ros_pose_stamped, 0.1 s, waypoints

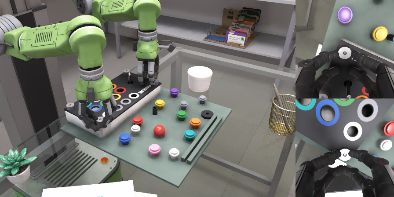R 450 -161 66, -1 0 -100, 84 54 0, 10, tips 18 -12 145, 18 14 145, -18 -1 144, -18 -8 147. L 436 113 68, 0 0 -100, 35 -94 0, 20, tips 19 18 147, 18 -18 146, -18 -18 146, -18 17 147. Base. Camera 912 -600 551, -47 69 -55, 84 55 -2
right_pose: {position: {x: 0.4501, y: -0.1610, z: 0.0660}, orientation: {x: -0.479, y: -0.878, z: 0.000, w: 0.003}}
right_gripper: {position: 0.0100}
right_thumb: {thumb_x: 0.0180, thumb_y: -0.0124, thumb_z: 0.1451}
right_index: {index_x: 0.0184, index_y: 0.0136, index_z: 0.1454}
right_middle: {middle_x: -0.0184, middle_y: -0.0008, middle_z: 0.1436}
right_ring: {ring_x: -0.0184, ring_y: -0.0077, ring_z: 0.1466}
left_pose: {position: {x: 0.4364, y: 0.1129, z: 0.0675}, orientation: {x: 0.985, y: 0.175, z: 0.001, w: 0.001}}
left_gripper: {position: 0.0205}
left_thumb: {thumb_x: 0.0185, thumb_y: 0.0182, thumb_z: 0.1468}
left_index: {index_x: 0.0184, index_y: -0.0183, index_z: 0.1464}
left_middle: {middle_x: -0.0184, middle_y: -0.0177, middle_z: 0.1465}
left_ring: {ring_x: -0.0184, ring_y: 0.0171, ring_z: 0.1465}
base: {forward: 0.0000, left: 0.0000, turn_left: 0.000}

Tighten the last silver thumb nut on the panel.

right_pose: {position: {x: 0.4406, y: -0.1628, z: 0.0660}, orientation: {x: -0.709, y: -0.706, z: 0.003, w: 0.001}}
right_gripper: {position: 0.0000}
right_thumb: {thumb_x: 0.0185, thumb_y: 0.0117, thumb_z: 0.1320}
right_index: {index_x: 0.0184, index_y: -0.0215, index_z: 0.1236}
right_middle: {middle_x: -0.0184, middle_y: -0.0319, middle_z: 0.1208}
right_ring: {ring_x: -0.0184, ring_y: 0.0290, ring_z: 0.1209}
left_pose: {position: {x: 0.4371, y: 0.1137, z: 0.0646}, orientation: {x: 0.984, y: 0.176, z: 0.000, w: 0.000}}
left_gripper: {position: 0.0193}
left_thumb: {thumb_x: 0.0183, thumb_y: 0.0178, thumb_z: 0.1470}
left_index: {index_x: 0.0184, index_y: -0.0177, index_z: 0.1462}
left_middle: {middle_x: -0.0184, middle_y: -0.0172, middle_z: 0.1456}
left_ring: {ring_x: -0.0184, ring_y: 0.0172, ring_z: 0.1461}
base: {forward: 0.0001, left: -0.0005, turn_left: 0.000}
